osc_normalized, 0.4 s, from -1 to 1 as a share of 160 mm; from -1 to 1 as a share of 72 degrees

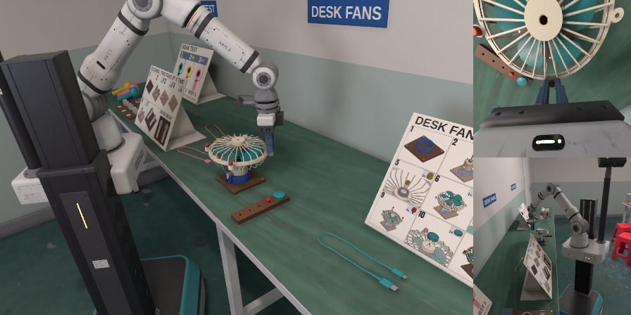R -76 -570 124, -1 0 -100, 96 -27 0, 11. Base. Camera -1034 -479 603, 89 2 -46, -4 -99 -11

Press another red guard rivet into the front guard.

[0.021, 0.021, 0.019, 0.000, 0.000, 0.000, 0.99, 0.000, 0.000, 0.000]
